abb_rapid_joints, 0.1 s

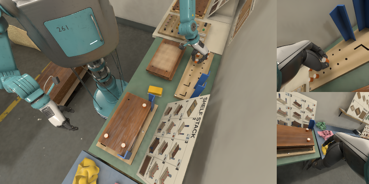R joints 17 30 -25 124 24 -84 44, 433 -163 221, -1 25 -97, 100 -1 -1, 47, tips 16 4 125, 16 89 125, 6 44 74. L joints 35 87 -80 99 20 -40 106, 337 575 109, 0 1 -100, -71 -71 -1, 12, tips 15 -32 124, 24 -60 126, 6 -60 125. Torso joints 441. Base. Camera 719 62 808, -43 13 -89, 41 91 -6
T_ROB_R: MoveAbsJ [17.3,29.6,-24.6,124.0,24.0,-83.8,44.0], vmax, fine, tool0;
T_ROB_R: g_MoveTo 46.9;
T_ROB_R: Set_thumb [15.7,4.5,124.6];
T_ROB_R: Set_index [15.5,89.2,125.1];
T_ROB_R: Set_middle [5.9,43.5,74.1];
T_ROB_L: MoveAbsJ [34.9,87.1,-79.6,99.2,20.2,-40.3,105.7], vmax, fine, tool0;
T_ROB_L: g_MoveTo 12.2;
T_ROB_L: Set_thumb [15.0,-32.5,124.3];
T_ROB_L: Set_index [23.9,-59.6,125.9];
T_ROB_L: Set_middle [5.9,-59.8,124.8];
Set_torso [441.1];
Set_base [0.0,0.0,0.0];

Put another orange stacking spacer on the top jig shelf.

T_ROB_R: g_MoveTo 46.7;
T_ROB_R: Set_thumb [15.8,4.3,124.6];
T_ROB_R: Set_index [16.4,89.0,125.5];
T_ROB_R: Set_middle [5.9,43.5,73.8];
T_ROB_L: MoveAbsJ [34.3,87.3,-78.9,108.7,16.8,-47.0,108.0], vmax, fine, tool0;
T_ROB_L: g_MoveTo 0.0;
T_ROB_L: Set_thumb [16.9,-43.6,121.2];
T_ROB_L: Set_index [22.8,-52.7,123.9];
T_ROB_L: Set_middle [5.6,-56.2,123.2];
Set_base [0.0,-0.1,0.0];
